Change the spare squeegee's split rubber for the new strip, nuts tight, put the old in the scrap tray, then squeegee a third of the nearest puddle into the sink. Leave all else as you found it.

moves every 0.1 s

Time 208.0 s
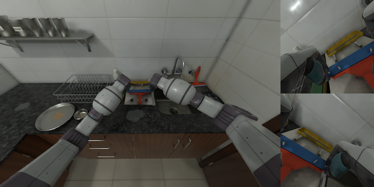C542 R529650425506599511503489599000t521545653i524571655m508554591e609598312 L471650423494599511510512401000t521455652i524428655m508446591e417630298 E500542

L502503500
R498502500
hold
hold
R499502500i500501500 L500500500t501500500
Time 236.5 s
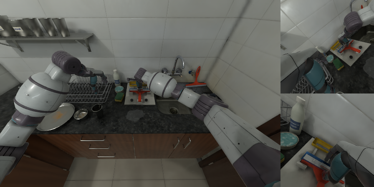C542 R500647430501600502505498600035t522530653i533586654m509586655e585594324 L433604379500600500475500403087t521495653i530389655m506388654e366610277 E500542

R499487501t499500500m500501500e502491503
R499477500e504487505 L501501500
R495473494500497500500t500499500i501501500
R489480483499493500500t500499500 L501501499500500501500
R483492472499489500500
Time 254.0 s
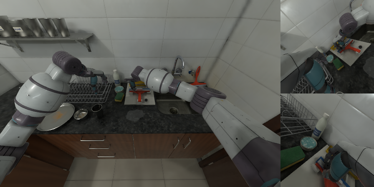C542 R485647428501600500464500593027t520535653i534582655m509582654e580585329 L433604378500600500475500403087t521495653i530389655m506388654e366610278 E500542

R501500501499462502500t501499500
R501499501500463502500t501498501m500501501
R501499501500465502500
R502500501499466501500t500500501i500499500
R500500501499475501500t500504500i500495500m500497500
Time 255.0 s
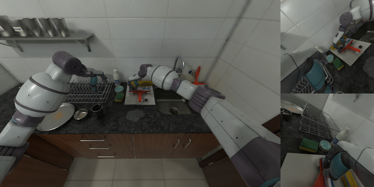C542 R486646429500600500414500551020t521538653i533578655m509580654e579585330 L433604378500600500475500403087t521495653i530389655m506388654e366610278 E500542

Rt501511497i499494498m500496499
Rm500496499
Rt501511497i499493498m500496499
hold
Rt501511497m500496499
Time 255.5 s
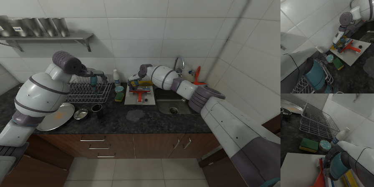C542 R486647429500600500414500551018t521540653i533578654m509578653e579585330 L433604378500600500475500403087t521495653i530389655m506388654e367610278 E500542

hold
hold
R499499500500507500500t501508498i500494499m500497499
R499499500500518500500e511495499
R500499499500527500500t501509498e512503496
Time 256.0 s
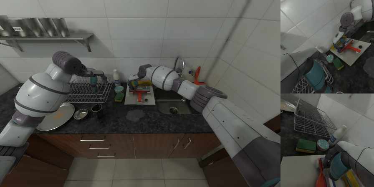C542 R486646429500600500423500564018t521539653i534577655m509578654e581584329 L433604378500600500475500403087t521495653i530389655m506388654e367610277 E500542

R500499499500532500500t502510497e507514493
R500500499500536500500t502512497i498494498m499495498
R499499500500539500500t503513496
R499499500501540499500
R499501499501542499500t503513497i499492498m500494499
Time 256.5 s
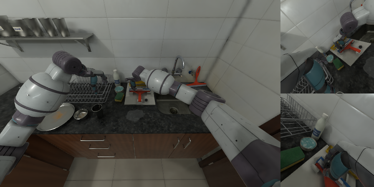C542 R486646428499600499478500598017t521540653i533577655m509578654e581589327 L433604378500600500475500403087t521495653i530389655m506388654e367610277 E500542

R499500500500544499500m500494498
R499499500500542499500
R499499500500536498500t502510497i499494498m500496498e465500506
R500500500500521498500t501504499i500498500m500499500
R500499500500506498500t500500499i500501500m500501500
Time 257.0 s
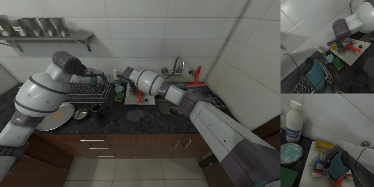C542 R486646428499600500533501594018t521539653i534577655m509578654e568592329 L433604378500600500475500403087t521495653i530389655m506388654e367610277 E500542

R501499500500498498500
R501499499500493499500t500499500i499501500m500501500
R501500499500476500500i500501500m500501500 L500500500
R501500499500458500500t500497500i500503500m500503500e539490497
R502500500500452500500t500496500i500505500m500505500
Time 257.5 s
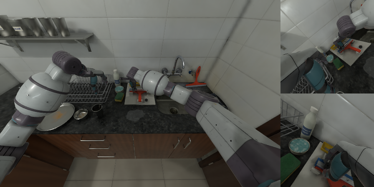C542 R486646428501600500502500600023t521537653i534579655m509580654e575590328 L433604378500600500475500403087t521495653i530389655m506388654e367610277 E500542

R502498501500455501500e529487498
R501501500499459502500m500502500
R501500501499462502500t501499500m500499500
R501500501499464502500i500500499m500499500
R500500501499465502500
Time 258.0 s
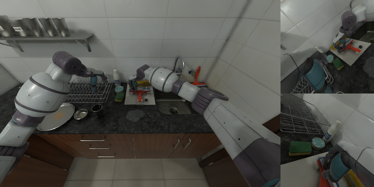C542 R486646428501600500431501573029t521533653i534583655m509583654e583586328 L433604379500600500475500403087t521495653i530389655m506388654e367610278 E500542

R500499501500466501500i500498499
R499499501500475501500t500504500i500496500m500497500
Rm500496500
R499500500499497501500t500504500i500496500m500496500
Rt500504500i500496500m500496500
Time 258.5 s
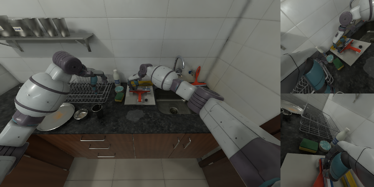C542 R486646429500600500413500550022t521536653i534579654m509579654e579587329 L433604379500600500475500403087t521495653i530389655m506388654e367610278 E500542

Rt500501500i499500500m500501500
Rt501506498i499498499m500498499
Rt501511497i499496498m500496498
Rt501512496i499494498
Rt501512497i499493498m500495498
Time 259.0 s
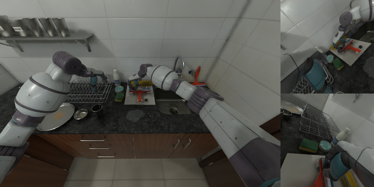C542 R486646429500600500414500550019t521539652i533578654m509578654e578587329 L433604379500600500475500403087t521495653i530389655m506388654e367610278 E500542

Rt501511497
R500500500500508500500
R500500500500518500500e513496499
R500500499500527500500e514500497
R500500499500532500500
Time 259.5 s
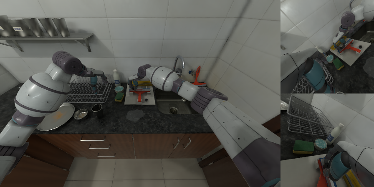C542 R486646429500600499430500572018t521539652i533578654m509578653e582586329 L433604378500600500475500403087t521495653i530389655m506388654e367610278 E500542

R499500499500535500500
R498500499500537499500
R498499499501539499500
R498500499501542499500
R498500500500544499500
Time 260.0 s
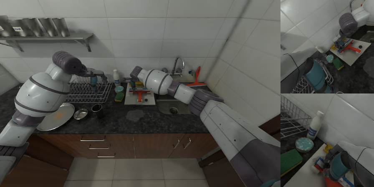C542 R486646428499600500492500600018t520539652i533578654m509578653e579589328 L433604378500600500475500403087t521495653i530389655m506388654e367610278 E500542

R498500500500542499500e465503505
R499500499500537498500t502509498i500495499
R500500499500522498500t501503500i500498500m500499500
Rt500499500i499500500m500501500
R500500500500499499500i499501500
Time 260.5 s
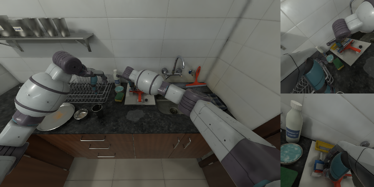C542 R485646428499600500533501594021t520538653i533579654m509579654e567590330 L433604379500600500475500403087t521495653i530389655m506388654e367610278 E500542

R500501500500494499500i500501500m500501500
R501501500500477499500t500499500i500501500m500501500
R501501500500459500500i500502500m500502500e539491498
R503500500500452501500t500498500m500502500
R503498500500455502500e531488498
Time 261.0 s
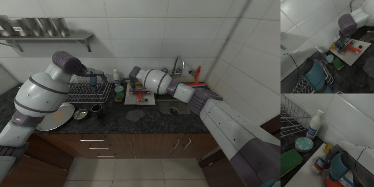C542 R485646428501600500479500598025t520536653i533581654m509581654e578587329 L433604378500600500475500403087t521495653i530389655m506388654e366610277 E500542

R502499501500459502500
R500498502500462502500
R500501501499464501500
R500500501499465501500
R500499501499465502500t501499501i500501501m500501501
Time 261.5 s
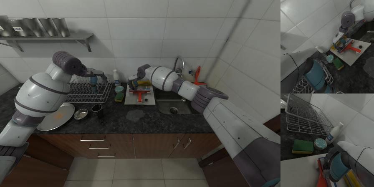C542 R486646429501600500424501565026t520535653i533581654m509581654e582585329 L433604379500600500475500403087t521495653i530389655m506388654e367610278 E500542

R500500500500474502500t501503501i500497501m500498501
R500500500500487501500t501504500i500496500m500496500
Rt501505500i500495500m500495500
Rt501502499i500497499m500500499
Rt501506498i500496498m500500499
